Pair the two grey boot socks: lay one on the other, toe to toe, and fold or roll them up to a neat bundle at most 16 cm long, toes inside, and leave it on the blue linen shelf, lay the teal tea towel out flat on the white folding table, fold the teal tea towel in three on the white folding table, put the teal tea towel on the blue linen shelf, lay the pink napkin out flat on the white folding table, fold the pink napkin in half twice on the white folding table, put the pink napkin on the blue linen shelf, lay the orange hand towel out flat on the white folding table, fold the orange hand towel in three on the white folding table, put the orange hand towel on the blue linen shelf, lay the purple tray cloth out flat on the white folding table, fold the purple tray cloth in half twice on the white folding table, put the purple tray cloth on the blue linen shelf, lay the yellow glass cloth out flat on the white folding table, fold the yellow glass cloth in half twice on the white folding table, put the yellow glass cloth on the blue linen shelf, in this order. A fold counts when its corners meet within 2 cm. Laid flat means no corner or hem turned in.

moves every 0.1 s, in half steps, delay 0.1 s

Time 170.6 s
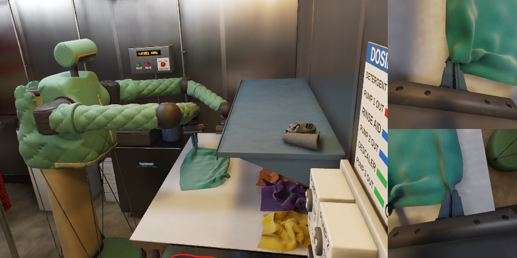C520 R489676665500596471404508527003e462592561 L532676653492593464404502529003e474607781

hold
L497494497500500500500
hold
hold
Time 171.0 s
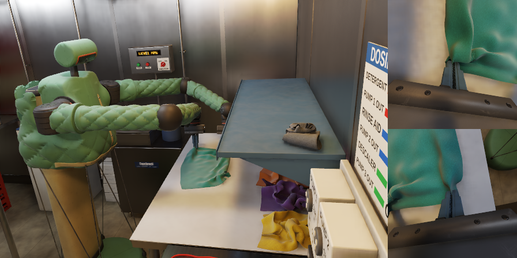C520 R489677666498596472404506528003e462593563 L532677655490593464404501529003e473608782

R496500505502500504500 L499500502
R498502506502500507500 L499504504500498500500
R501506508502498507500 L499506504499498502500
R501508511503498508500 L498508506
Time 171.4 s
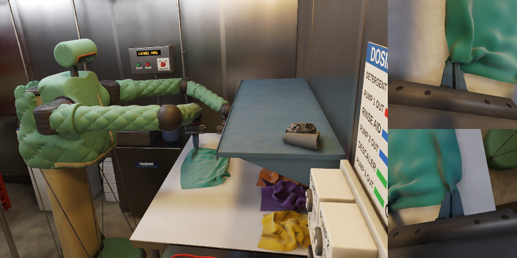C520 R489678667496596472404504528003e462594563 L532678655490593464404501529003e473608782

R499508510503500508500 L498508506
R499506507 L497506503
R498502506
R497500503 L497500500502500501500
